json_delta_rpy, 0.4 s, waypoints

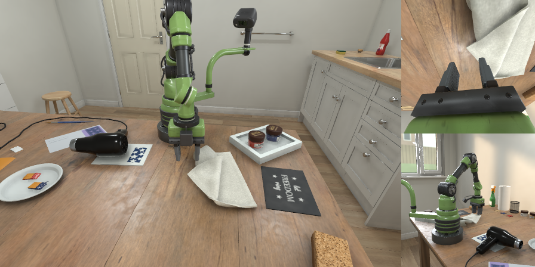R 259 -123 87, 0 0 -100, 58 82 0, 43. Camera 669 -383 424, -70 53 -48, 60 80 0

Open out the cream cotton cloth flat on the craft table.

{"arm": {"position": {"x": 0.5, "y": 1.1, "z": -0.1}, "rotation": {"roll": 0.0, "pitch": 0.2, "yaw": 0.1}, "grip": 0.42}}
